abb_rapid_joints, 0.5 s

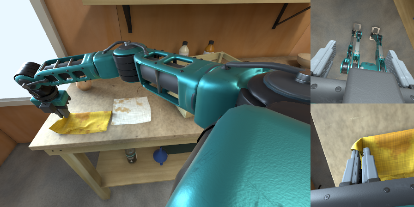R joints 83 15 -94 56 -106 75 91, 625 -124 40, 23 -10 -97, -72 -69 -10, 8. L joints 118 37 -96 116 -65 90 -102, 355 108 245, 0 0 -100, 0 -100 0, 94. Torso joints 237. Camera 93 -64 438, 47 -58 -67, -77 -64 0
T_ROB_R: MoveAbsJ [82.7,14.5,-93.6,55.8,-106.4,75.5,91.2], vmax, fine, tool0;
T_ROB_R: g_MoveTo 8.1;
T_ROB_L: MoveAbsJ [118.1,36.7,-96.0,115.9,-65.0,90.2,-101.9], vmax, fine, tool0;
T_ROB_L: g_MoveTo 94.0;
Set_torso [237.1];

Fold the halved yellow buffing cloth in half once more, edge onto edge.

T_ROB_R: MoveAbsJ [77.4,45.4,-89.3,91.5,-106.7,59.8,96.2], vmax, fine, tool0;
T_ROB_R: g_MoveTo 8.3;
T_ROB_L: MoveAbsJ [117.9,36.7,-96.1,116.1,-65.3,90.0,-101.8], vmax, fine, tool0;
Set_torso [238.8];
